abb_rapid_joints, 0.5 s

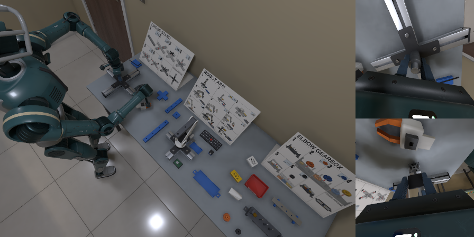R joints 42 -6 -27 59 -131 95 98, 492 53 85, -22 54 -81, -92 -40 -1, 38. L joints 74 51 -98 107 -106 74 -130, 416 226 85, 0 0 -100, 15 99 0, 29. Torso joints 467. Base. Camera 438 -701 1158, 20 41 -89, 93 -35 5
T_ROB_R: MoveAbsJ [41.9,-5.9,-26.9,59.0,-130.6,95.3,97.6], vmax, fine, tool0;
T_ROB_R: g_MoveTo 37.6;
T_ROB_L: MoveAbsJ [74.4,51.4,-98.2,106.8,-105.7,73.8,-130.0], vmax, fine, tool0;
T_ROB_L: g_MoveTo 28.7;
Set_torso [467.4];
Set_base [0.0,0.0,0.0];

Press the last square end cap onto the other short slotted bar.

T_ROB_R: MoveAbsJ [41.9,-6.5,-27.9,52.7,-130.7,90.6,93.3], vmax, fine, tool0;
T_ROB_R: g_MoveTo 27.6;
T_ROB_L: MoveAbsJ [74.5,51.2,-98.3,106.8,-105.6,74.1,-130.0], vmax, fine, tool0;
T_ROB_L: g_MoveTo 15.9;
Set_base [0.1,-0.1,0.0];
